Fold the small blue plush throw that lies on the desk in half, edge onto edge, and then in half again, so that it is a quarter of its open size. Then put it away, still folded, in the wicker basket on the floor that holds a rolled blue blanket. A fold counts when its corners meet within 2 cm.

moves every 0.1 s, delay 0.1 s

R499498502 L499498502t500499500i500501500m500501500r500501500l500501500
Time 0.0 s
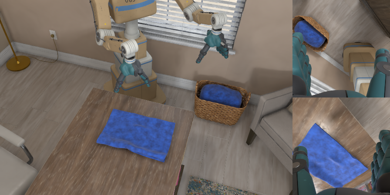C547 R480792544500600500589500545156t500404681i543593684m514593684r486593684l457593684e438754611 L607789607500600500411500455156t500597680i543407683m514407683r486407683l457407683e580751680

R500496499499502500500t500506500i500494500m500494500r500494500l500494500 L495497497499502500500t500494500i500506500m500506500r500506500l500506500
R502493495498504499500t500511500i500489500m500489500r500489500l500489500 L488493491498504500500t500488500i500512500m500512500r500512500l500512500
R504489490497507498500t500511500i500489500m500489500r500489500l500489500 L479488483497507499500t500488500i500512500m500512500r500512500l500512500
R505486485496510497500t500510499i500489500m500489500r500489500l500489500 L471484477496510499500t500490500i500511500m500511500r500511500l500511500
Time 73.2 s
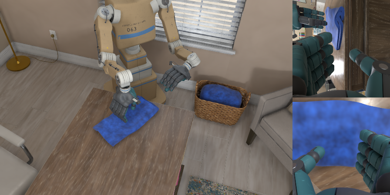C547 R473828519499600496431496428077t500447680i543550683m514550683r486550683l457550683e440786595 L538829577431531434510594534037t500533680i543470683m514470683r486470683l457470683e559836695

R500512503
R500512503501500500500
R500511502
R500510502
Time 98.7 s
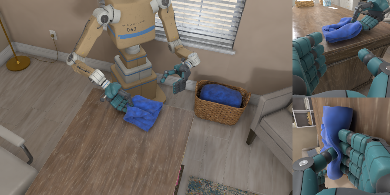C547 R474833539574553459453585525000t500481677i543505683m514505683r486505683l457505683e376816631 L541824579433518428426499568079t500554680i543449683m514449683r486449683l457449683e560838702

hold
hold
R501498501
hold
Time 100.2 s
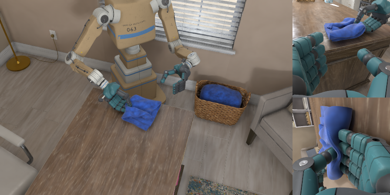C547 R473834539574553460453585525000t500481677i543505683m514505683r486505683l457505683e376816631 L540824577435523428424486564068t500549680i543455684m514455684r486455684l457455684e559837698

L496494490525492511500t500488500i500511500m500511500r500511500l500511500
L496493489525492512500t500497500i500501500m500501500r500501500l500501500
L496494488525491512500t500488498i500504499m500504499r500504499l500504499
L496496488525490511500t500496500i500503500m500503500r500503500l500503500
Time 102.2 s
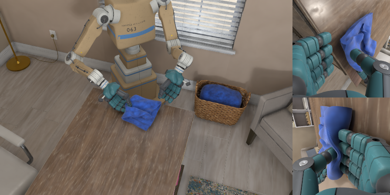C547 R473834540574553460453585525000t500481677i543505683m514505683r486505683l457505683e375816631 L529826553450571450450430449040t500535680i543468683m514468683r486468683l457468683e551809662

L489504488
R500498501 L492502490
L493501491
L493501493
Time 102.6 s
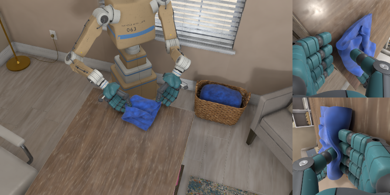C547 R473834539574553460453585525000t500481677i543505683m514505683r486505683l457505683e376816631 L525828547450571450450430449040t500535680i543468683m514468683r486468683l457468683e549805659

L492500493
L493500494
L496500497
L499498500
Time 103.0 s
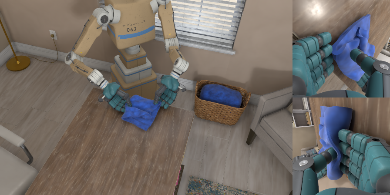C547 R473834539574553460453585525000t500481677i543505683m514505683r486505683l457505683e375816631 L522829543450571450450430449040t500535680i543468683m514468683r486468683l457468683e547803657

hold
hold
L500499502t500497500i500503500m500503500r500503500l500503500
L499500501t500495500i500505500m500505500r500505500l500505500
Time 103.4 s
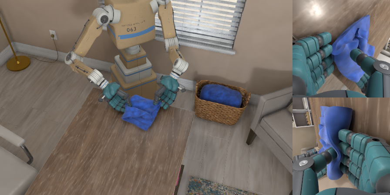C547 R473834539574553460453585525000t500481677i543505683m514505683r486505683l457505683e375816631 L522829543450571450450429449040t500534680i543469683m514469683r486469683l457469683e547803657

L499500500
L498500499t500495500i500505500m500505500r500505500l500505500
L498500499t500495500i500505500m500505500r500505500l500505500
L498500499t500495500i500505500m500505500r500505500l500505500
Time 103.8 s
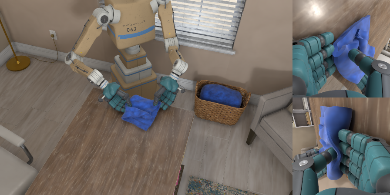C547 R473834539574553460453585525000t500481677i543505683m514505683r486505683l457505683e375816631 L521830542450571450450429449029t500529680i543475683m514475683r486475683l457475683e547802656

L498500500t500495500i500505500m500505500r500505500l500505500
L498500500t500495500i500505500m500505500r500505500l500505500
L498499499t500495500i500505500m500505500r500505500l500505500
L498500499t500495500i500505500m500505500r500505500l500505500
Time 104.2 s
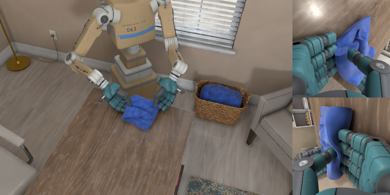C547 R473834539574553460453585525000t500481677i543505683m514505683r486505683l457505683e375816631 L520831540450571450450429449018t500524680i543481683m514481683r486481683l457481683e546800655

L498500500t500495500i500505500m500505500r500505500l500505500
L498500500t500495500i500505500m500505500r500505500l500505500
Lt500495500i500505500m500505500r500505500l500505500
Lt500495500i500505500m500505500r500505500l500505500
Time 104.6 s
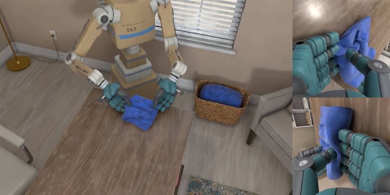C547 R473834539574553460453585525000t500481677i543505683m514505683r486505683l457505683e375816631 L519832539450571450450430449008t500520680i543486683m514486683r486486683l457486683e546799655

Lt500495500i500505500m500505500r500505500l500505500
Lt500494500i500505500m500505500r500505500l500505500
Lt500499500i500506500m500506500r500506500l500506500
Li500506500m500506500r500500499l500506500
Li500507499m500507499l500507499
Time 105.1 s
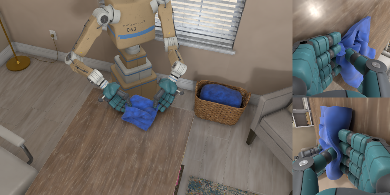C547 R473834539574553460453585525000t500481677i543505683m514505683r486505683l457505683e375816631 L519832539450571450450430449004t500520682i543490684m514490684r486490684l457490684e546800655

Lt500486495i500505498m500505498r500505498l500505498
Lt500477490i500508496m500508496r500508496l500508496
Lt500470486i500511495m500511495r500511495l500511495
hold
L500498503
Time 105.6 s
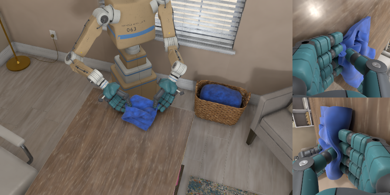C547 R473834539574553460453585525000t500481677i543505683m514505683r486505683l457505683e375816631 L519832539450571450450430449001t500519681i543493684m514493684r486493684l457493683e546800655

hold
hold
hold
R500497501t500515495i500494497m500494497r500494497l500494497 L499499500498500501500
R500496501t500503499i500507499m500507499r500507499l500507499 L498500498497499503500
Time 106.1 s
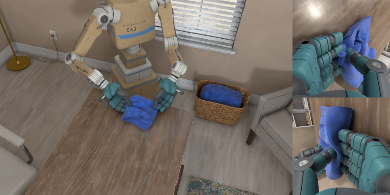C547 R473834539574553460453585525000t500481677i543505683m514505683r486505683l457505683e375816631 L519832539450571450450429450001t500519681i543493684m514493684r486493684l457493683e546800655

Rt500490502i500521500m500521500r500521500l500522500 L498502498496499503500
R500497502t500484503i500519500m500519500r500519500l500519500 L498502498496500503500
R500496502t500482503i500515500m500519500r500518500l500515500 L498503499497500503500
R499495502t500488502i500511500m500512500r500512500l500511500 L499502500498500502500
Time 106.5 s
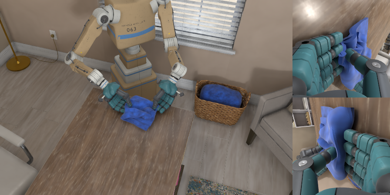C547 R473833539574553460453585525023t500473679i543522683m514522683r486522683l457522683e375815631 L518834537447566446454425453001t500519681i543493683m514493683r486493684l457493683e546802656

R494490505t500494501 L499502502
R489483507 L499501502
R489472503499502505500 L499501502
R496465498497504511500
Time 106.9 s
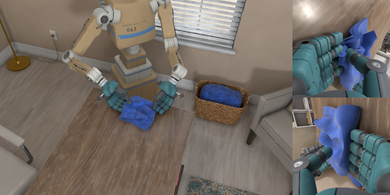C547 R469828541574554459452584525040t500466680i543531683m514531683r486531683l457531683e369808630 L518835537447565445455424454001t500520681i543493683m514493683r486493683l457493683e546802656

R509466489496505515500
R521472481497506517500
R529480477498506516500 L501500502
R533487477498505514500
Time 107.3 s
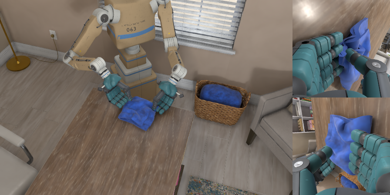C547 R474816535557567452437573526040t500465680i543532683m514532683r486532683l457532683e388810616 L518835537446564445455424454000t500520681i543493683m514493683r486493683l457493683e546801656

R535490477498505513500
R536491478498505512500
R536494479498504510500 L499499503
R536497480499503509500
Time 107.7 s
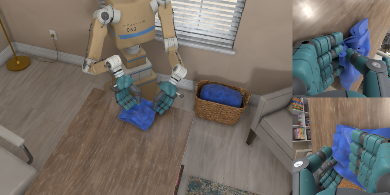C547 R488813523541574447426561529040t500465680i543532683m514532683r486532683l457532683e420811607 L518835537446564445455424454000t500520681i543493683m514493683r486493683l457493683e546802656

R536501481499502506500
R534503483499501503500
R527504487 L500500503
R520502492
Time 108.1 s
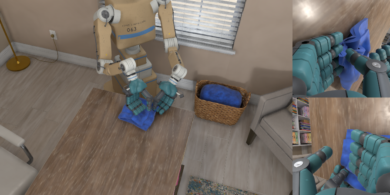C547 R502814514534577446422555530040t500465680i543532683m514532683r486532683l457532683e438807604 L518835537447564445455424454000t500520681i543493683m514493683r486493683l457493683e545802656

R511501497
hold
hold
hold
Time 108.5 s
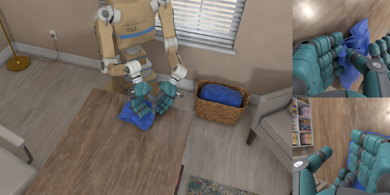C547 R506815512534577446422555530040t500465680i543532683m514532683r486532683l457532683e440806604 L518835537446564445455424454000t500520681i543493683m514493683r486493683l457493683e545802656

hold
hold
R500503493 L500501503
R500509485 L500502503
R500512483
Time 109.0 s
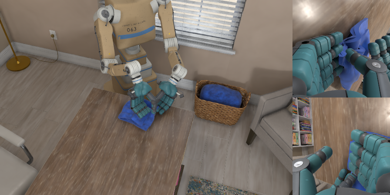C547 R506817510534577446422555530040t500465680i543532683m514532683r486532683l457532683e441805604 L518835537446564445455423454000t500520681i543493683m514493683r486493683l457493683e545802656

R500511485
R499509490
R499507494
R500508498
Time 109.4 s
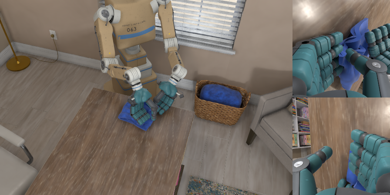C547 R506822503534577446422555530040t500465680i543532683m514532683r486532683l457532683e441804603 L518835537446564445455423454000t500520681i543493683m514493683r486493683l457493683e545802656

R501508499
R500509500
R500508501 L500501503
R500505502
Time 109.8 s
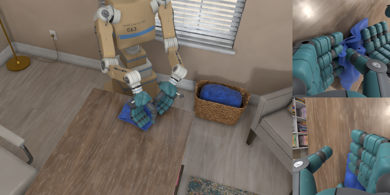C547 R505827502534577446423555530040t500465680i543532683m514532683r486532683l457532683e441805604 L518835537446564445455423454000t500520681i543493683m514493683r486493683l457493683e545802656

hold
hold
Rl500500501 Lt500489495
Lt500514500
hold
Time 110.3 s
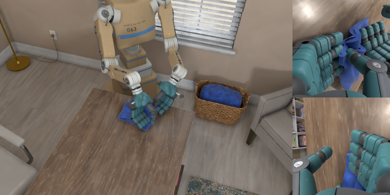C547 R506828502534577446423556530040t500465680i543531683m514531683r486531683l457531683e441806604 L518836537446564445455423454002t500523682i543495683m514495683r486495683l457495683e545802656

Lt500514499
Lt500515500
Lt500516499
Lt500516499
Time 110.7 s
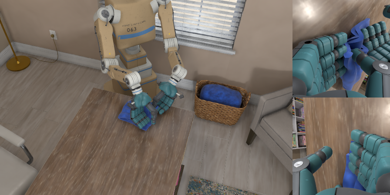C547 R506828502534577446423555530040t500465680i543531683m514531683r486531683l457531683e441805604 L518836537447565445455424454011t500539681i543502680m514502680r486502680l457502680e545802656

Rl500501501
hold
hold
hold
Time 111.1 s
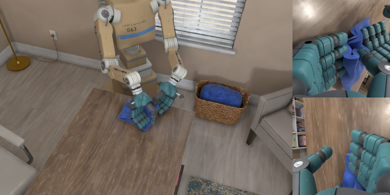C547 R506828502534577446423556530040t500465680i543531683m514531683r486531683l457531683e441806604 L518836537447565445455424454022t500551681i543503679m514503679r486503679l457503679e545802656

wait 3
Rl500501502 Li500492502m500492502r500492502l500492502
hold
Li500492502m500492502r500492502l500492502
Li500491502m500491502r500491502l500491502
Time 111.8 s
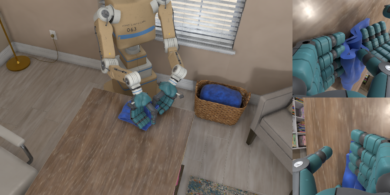C547 R506828502534577446423556530040t500465680i543531683m514531683r486531683l457531683e441806604 L518836537447565445455424454029t500551680i543496681m514496681r486496681l457496681e545802656

Li500491502m500491502r500491502l500491502
Li500491502m500491502r500491502l500491502
Li500491501m500491501r500491501l500491501
Li500493501m500493501r500493501l500493501
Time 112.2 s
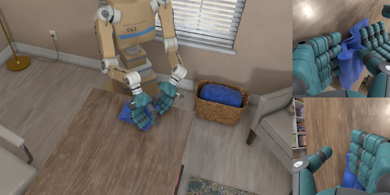C547 R506828502534577446423556530040t500465680i543531683m514531683r486531683l457531683e441806604 L518835537446564445455423454037t500551680i543488683m514488683r486488683l457488683e545802656

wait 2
L501502504
Rl500502502
hold
R500499502
R500500501
R498500497
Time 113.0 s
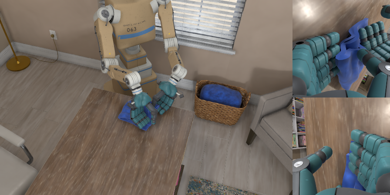C547 R506828502534577446423556530040t500465680i543531683m514531683r486531683l457531683e441806604 L518835537446564445456423454039t500551680i543486682m514486682r486486682l457486682e545802656

R496499492
R494499489
R494498489
R495498490
